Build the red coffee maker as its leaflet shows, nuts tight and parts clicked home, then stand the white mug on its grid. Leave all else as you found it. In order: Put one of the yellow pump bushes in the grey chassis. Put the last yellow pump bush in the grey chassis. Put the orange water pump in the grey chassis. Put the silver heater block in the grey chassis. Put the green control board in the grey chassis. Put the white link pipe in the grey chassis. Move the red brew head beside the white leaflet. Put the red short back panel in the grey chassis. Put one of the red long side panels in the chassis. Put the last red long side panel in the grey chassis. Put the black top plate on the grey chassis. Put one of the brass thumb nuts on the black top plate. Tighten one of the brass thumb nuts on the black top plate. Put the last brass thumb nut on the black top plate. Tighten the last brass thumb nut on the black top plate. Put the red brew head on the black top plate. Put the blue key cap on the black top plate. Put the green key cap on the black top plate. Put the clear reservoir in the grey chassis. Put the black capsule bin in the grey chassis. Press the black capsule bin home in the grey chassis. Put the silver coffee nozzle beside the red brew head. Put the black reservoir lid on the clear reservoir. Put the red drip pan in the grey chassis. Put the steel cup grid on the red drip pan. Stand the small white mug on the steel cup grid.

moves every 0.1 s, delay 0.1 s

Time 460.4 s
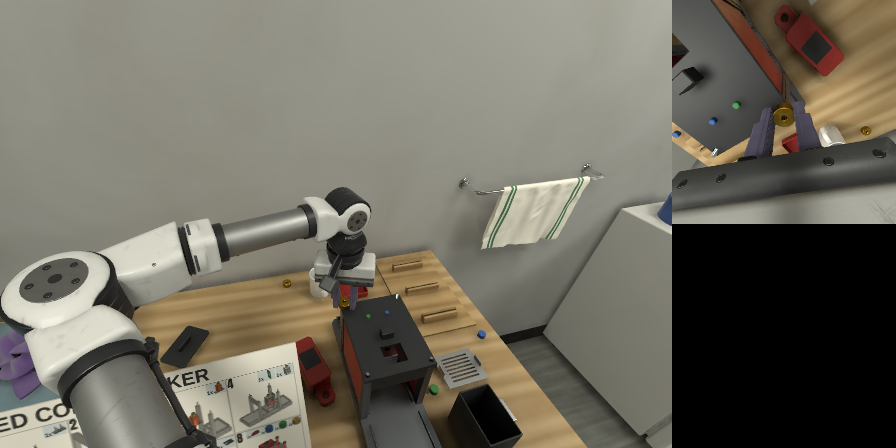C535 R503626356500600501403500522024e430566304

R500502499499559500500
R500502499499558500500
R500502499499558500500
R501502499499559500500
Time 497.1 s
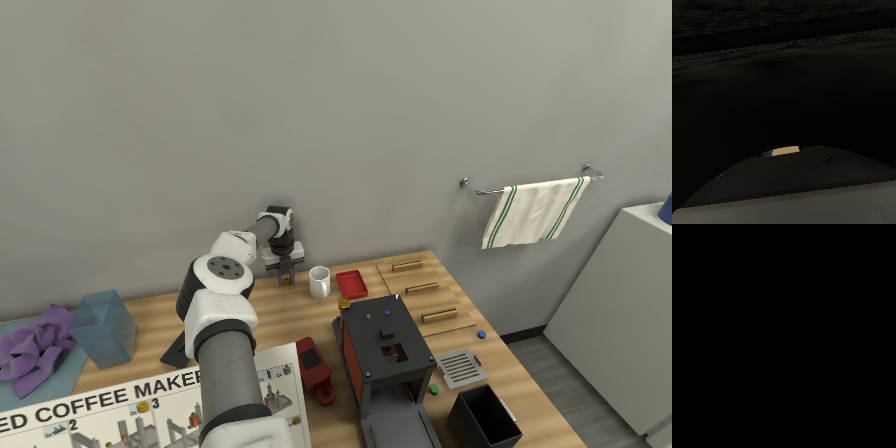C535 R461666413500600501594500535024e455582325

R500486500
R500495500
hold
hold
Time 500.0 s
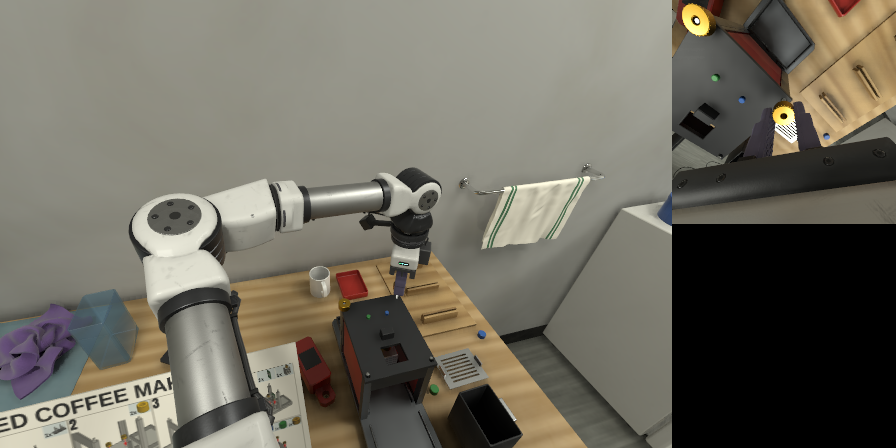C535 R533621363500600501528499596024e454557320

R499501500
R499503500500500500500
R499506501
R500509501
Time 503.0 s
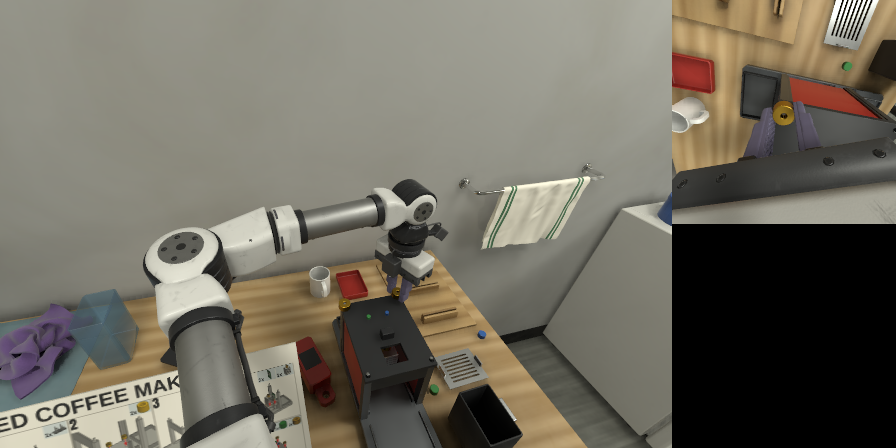C535 R533626363500600501559501419024e452571322

hold
hold
R501502499500500500510
R501502499500500500507
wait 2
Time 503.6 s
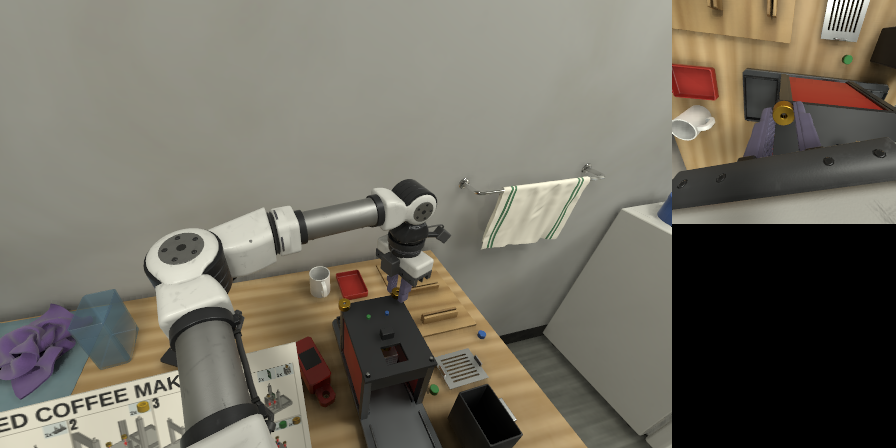C535 R533626363500600501555501417024e452571323

R500501500500497500500
R500500500500477500500
R500500500500455500500
R500500500500444500500
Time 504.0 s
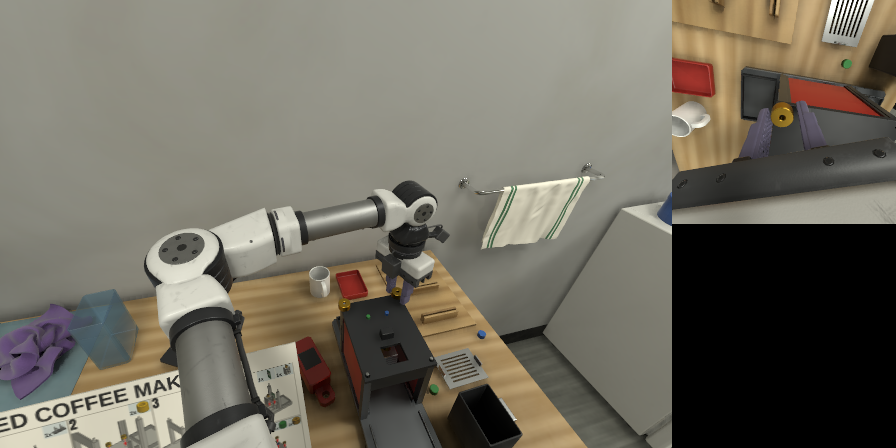C535 R533627363500600501567500425031e452571323

R500500500500442500500
R500500500500443500500
R500500500500443500500
R500500500500442500500
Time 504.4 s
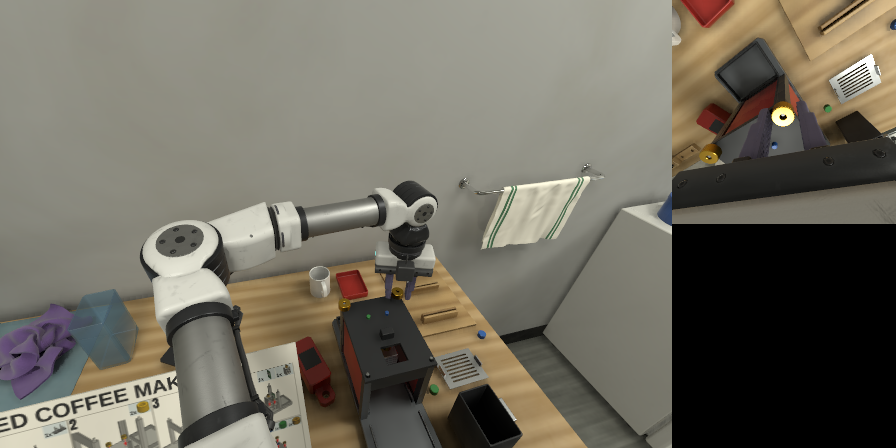C535 R533627363500600501600500500031e452567322

R500500500500442500500
R500500500500443500500
R500500501500443499500
R500500500500443499500
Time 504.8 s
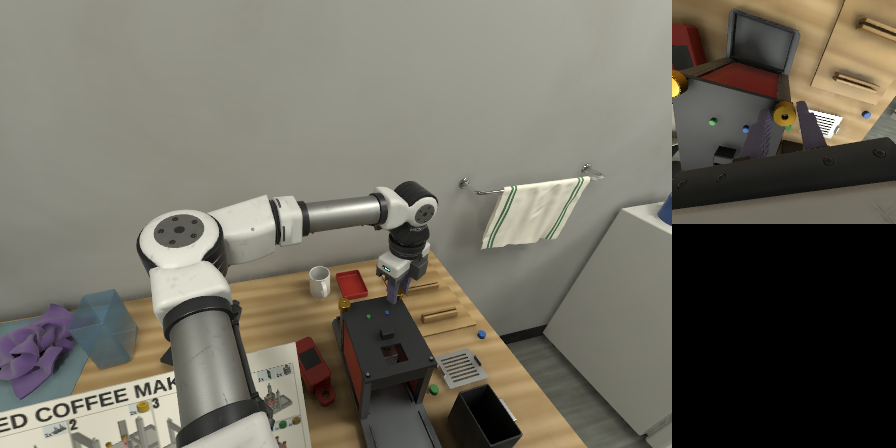C535 R533627363500600501565499576031e453562321

R500500500500442500500
R500499500500442500500
R500500500500443500500
R500500500500443500500e500500500
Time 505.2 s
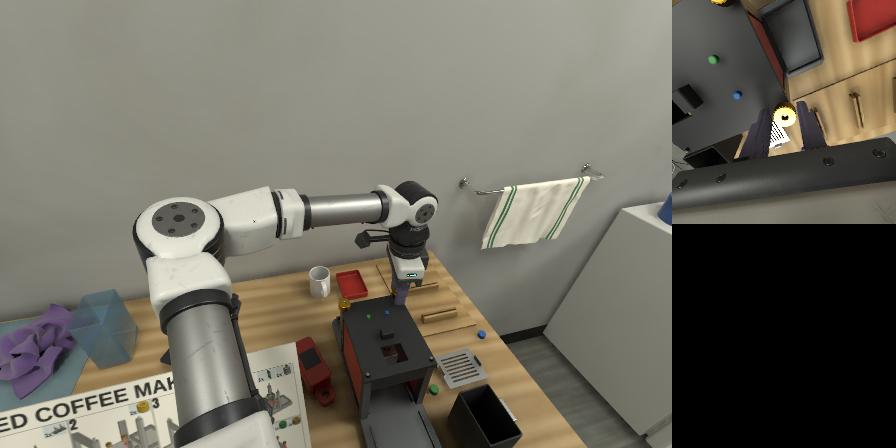C535 R533627363500600501484499599031e454557320

R500500500500443500500
R499500501500443500500e501496499
R500500500500443500500e500502501
R500500500500442500500
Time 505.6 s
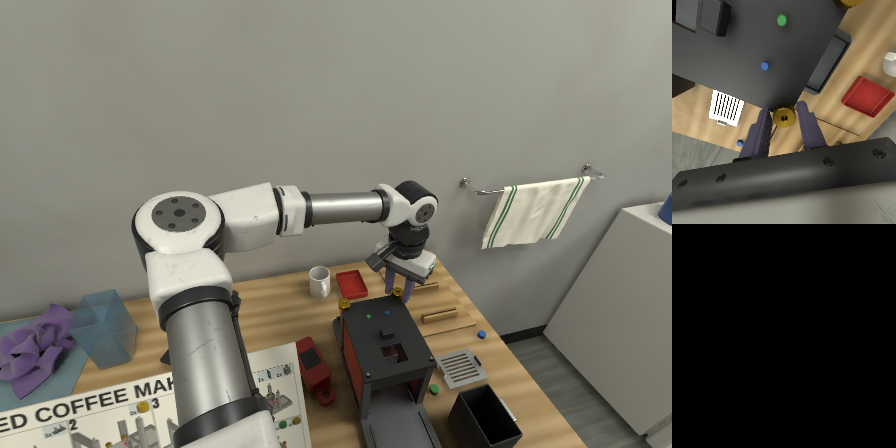C535 R533627363500600501415499553031e454556320

R500500500500442500500e502495499
R500500500500443500500e499502500
R500500500500447500500e499505501
R500500500500466500500
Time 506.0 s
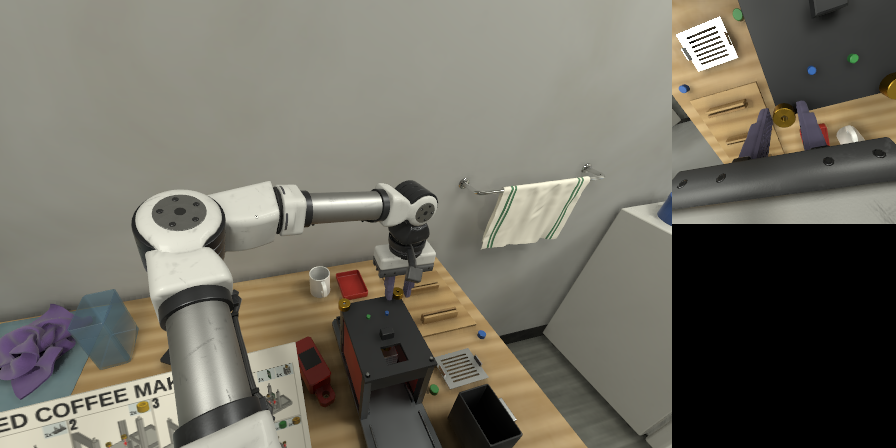C535 R533627363500600501405500470031e454556320

hold
hold
hold
R500500500500500500469
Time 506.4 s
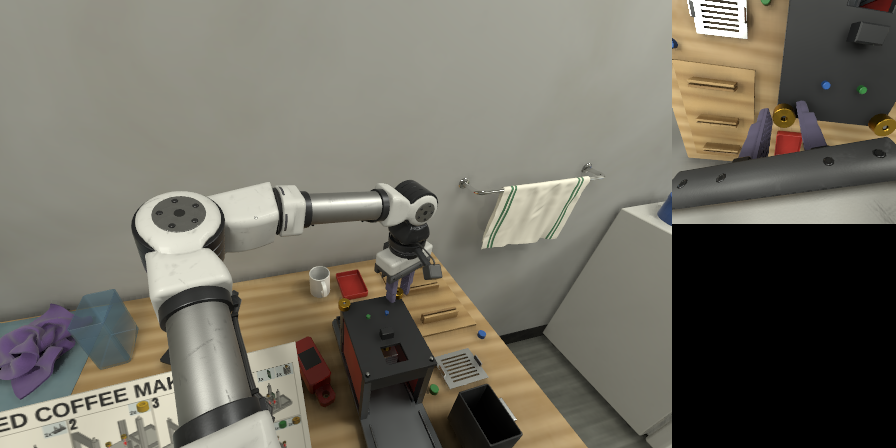C535 R533627363500600501418500443031e454556320

hold
R500500500
hold
R499500500500504500500
R499500500500524500500
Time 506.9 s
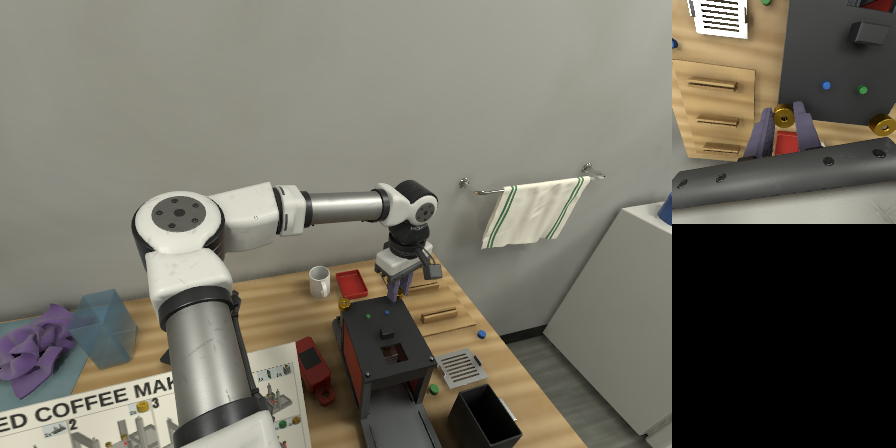C535 R533627363500600501418500443024e454556320

R500501500500545501500
R500500500500556500500
R500500500500558500500
R500500500500558500500
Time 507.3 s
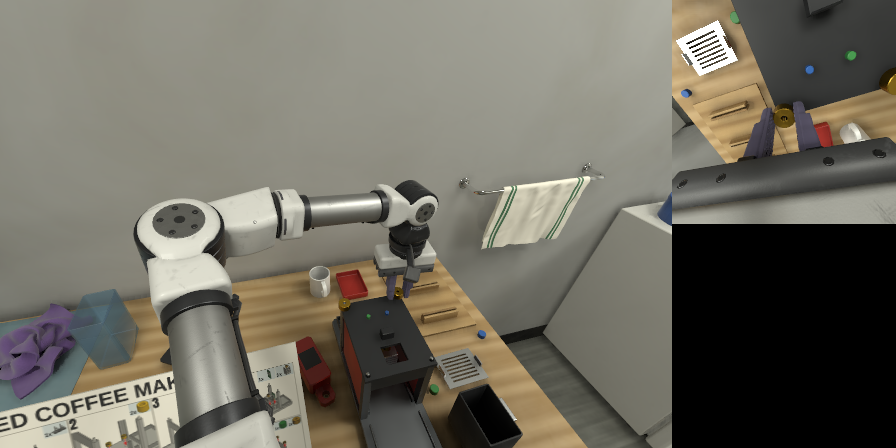C535 R533627363500600501400500496024e454559321

R501500500500558500500
R501500500500558500500
R501500500500558500500
R501500500500558500500
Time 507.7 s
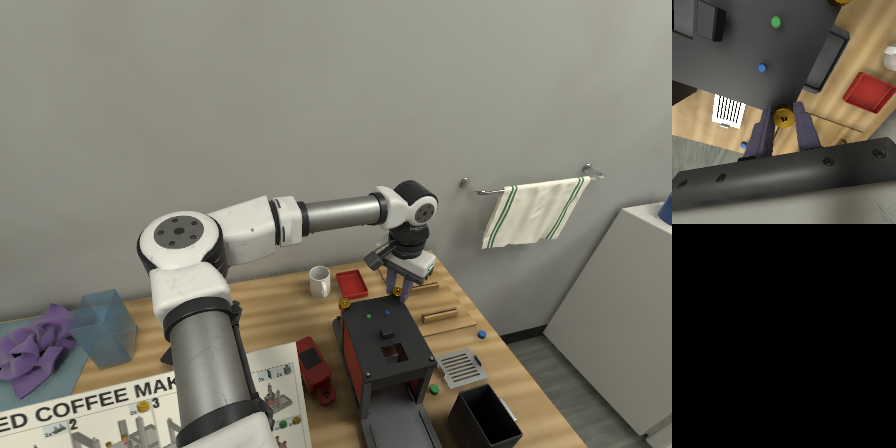C535 R533627363499600501432499574024e453564321

R501500500500558500500
R502500500500558500500
R502500499500558500500
R502500499500558500500
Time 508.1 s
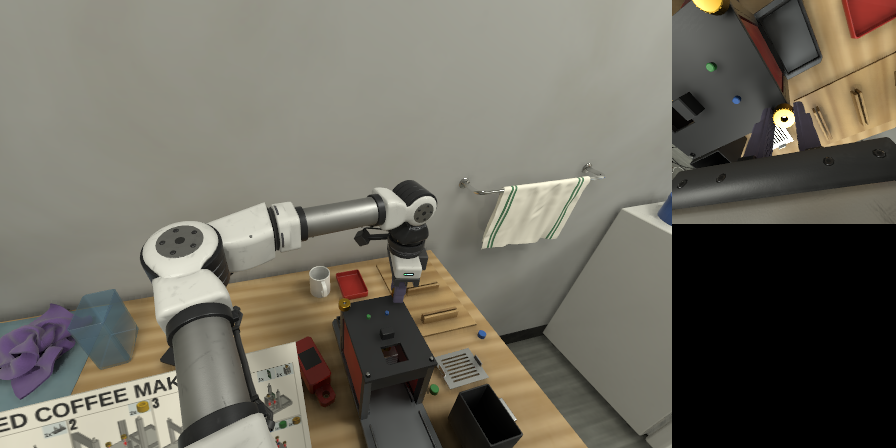C535 R533627363500600501512499599024e452568322

R502500499500558500500
R502500498500558500500
R502500498500558500500
R502500498499558500500
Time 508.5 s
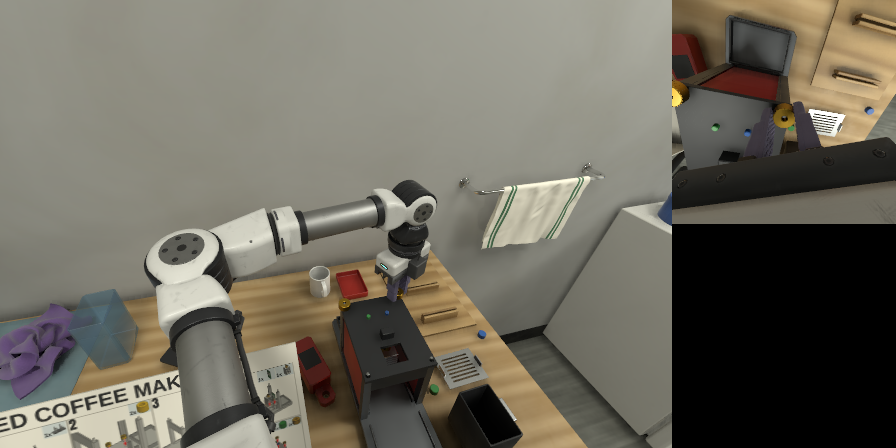C535 R533627364500600501589499546024e452572323

R501500498499558500500
R501500498500558500500
R501500498499558500500
R501500498499558500500
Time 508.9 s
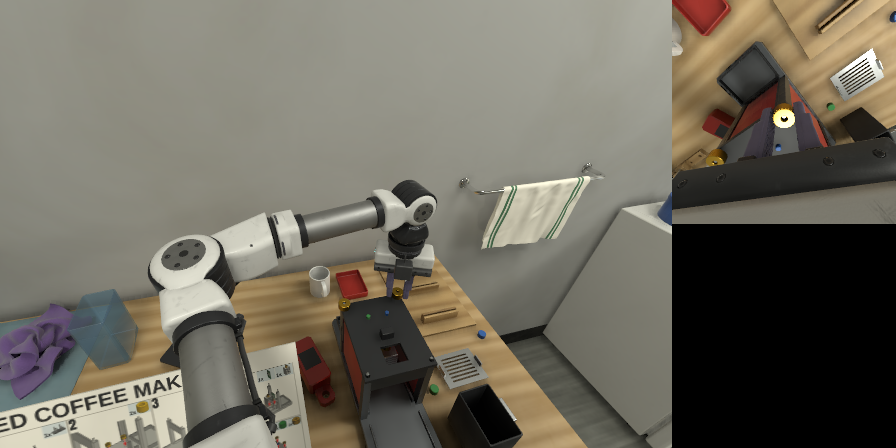C535 R533627364500600501596500472024e452574323

R500500498500554500500
R500500498500534500500
hold
hold
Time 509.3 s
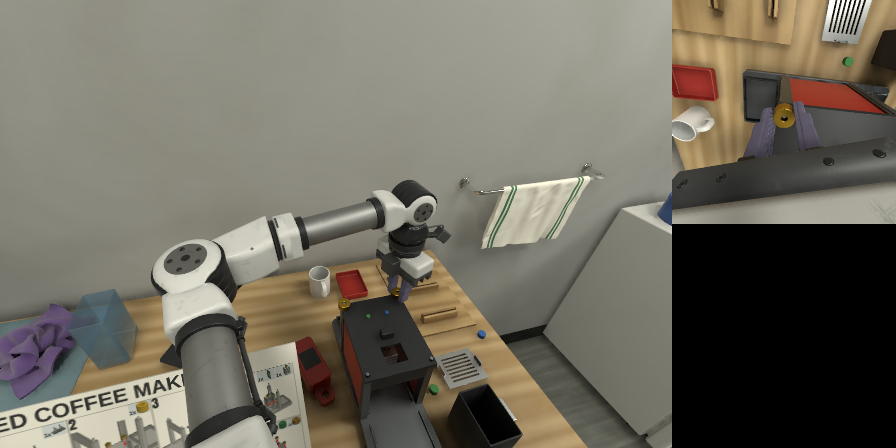C535 R533627363500600501554501416024e452576323

hold
R500500498500500500510
R500500498500500500507
hold
hold
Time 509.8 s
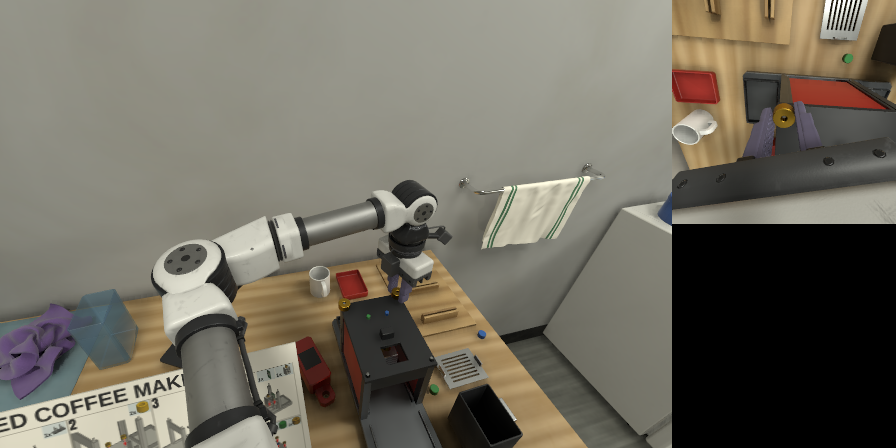C535 R533627363500600501552501415032e452576323

R500500500500487500500
R500500500500464500500
R500500500499448500500
R500500500499443500500e500499500
